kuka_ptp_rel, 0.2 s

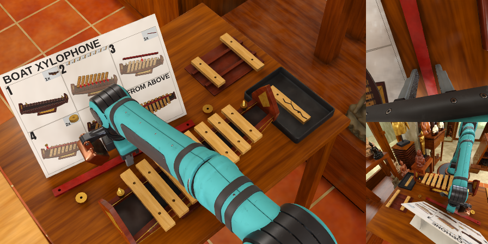R joints -11 23 88 0 69 -80, 852 153 12, 1 0 -100, -100 -1 -1, 36. Camera 160 292 1140, 52 -24 -82, -49 -87 -5

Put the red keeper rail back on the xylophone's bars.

PTP_REL {A1 0.04, A2 0.09, A3 -0.17, A4 -0.04, A5 0.17, A6 -0.02}
GRIP(0.1)
